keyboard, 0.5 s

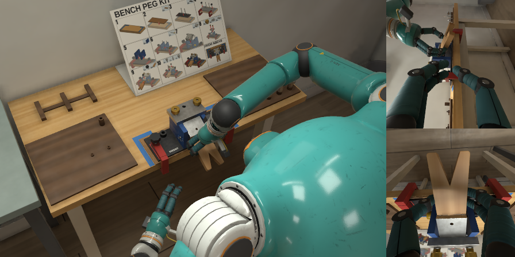R 61 888 707, -18 93 31, -86 1 -52, 54, tips 0 -36 145, 12 35 146, -12 35 147. L -24 922 559, 35 -1 94, -1 100 1, 6, tips 0 12 145, 12 -11 147, -12 -11 147. Base. Camera 934, 2 75 66, 100 -3 0

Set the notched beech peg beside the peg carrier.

R> a1 r2 w3 x14 thumb 0 -23 7 index 0 18 4 middle 0 18 4
